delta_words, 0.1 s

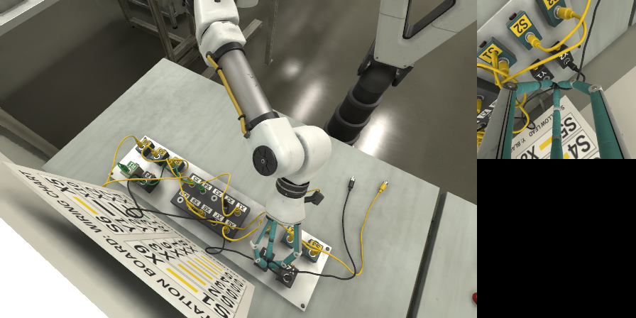R 60 593 36, -16 80 -57, -10 -59 -80, 11, tips 0 -17 199, 7 5 199, -9 6 200. Base. Camera 688, -2 89 46, 100 2 0

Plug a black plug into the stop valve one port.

R right 0 close 4t500503499i501499500m501498499
